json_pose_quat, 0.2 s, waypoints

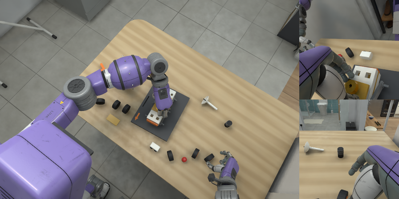R 509 -320 86, 17 48 -86, 94 -34 0, 38, tips 15 11 125, 15 83 126, 6 43 74, -10 40 66. L 547 -10 118, 0 1 -100, 61 79 0, 34, tips 15 -23 124, 24 -71 126, 6 -71 125, -10 -40 65. Base. Camera 271 -150 1058, 28 19 -94, 58 -82 0
{"right": {"position": [0.509, -0.320, 0.086], "rotation": [0.154, -0.790, -0.553, -0.216], "gripper": 0.038, "thumb": [0.015, 0.011, 0.125], "index": [0.015, 0.083, 0.126], "middle": [0.006, 0.043, 0.074], "ring": [-0.010, 0.040, 0.066]}, "left": {"position": [0.547, -0.010, 0.118], "rotation": [0.003, -0.323, -0.946, -0.002], "gripper": 0.034, "thumb": [0.015, -0.023, 0.124], "index": [0.024, -0.071, 0.126], "middle": [0.006, -0.071, 0.125], "ring": [-0.010, -0.040, 0.065]}, "base": [0.000, 0.000, 0.000]}

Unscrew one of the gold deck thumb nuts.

{"right": {"position": [0.510, -0.319, 0.086], "ring": [-0.010, 0.041, 0.066]}, "left": {"rotation": [0.003, -0.319, -0.948, -0.002], "gripper": 0.012, "thumb": [0.015, -0.035, 0.124], "index": [0.024, -0.058, 0.126], "middle": [0.006, -0.059, 0.125], "ring": [-0.010, -0.040, 0.066]}}
